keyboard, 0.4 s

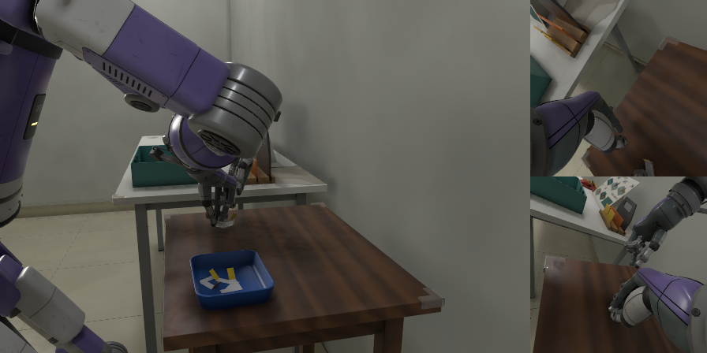R -111 303 869, 0 100 0, 49 0 87, 0, tips 16 40 124, 24 54 124, 7 53 125, -10 42 57. L -66 258 972, -17 80 -58, 0 -58 -81, 1, tips 15 -35 124, 16 -58 125, 7 -44 75, -10 -40 66. Base. Camera 331, 0 23 97, 100 0 0

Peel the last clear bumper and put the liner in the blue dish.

R> d9 s8 q17
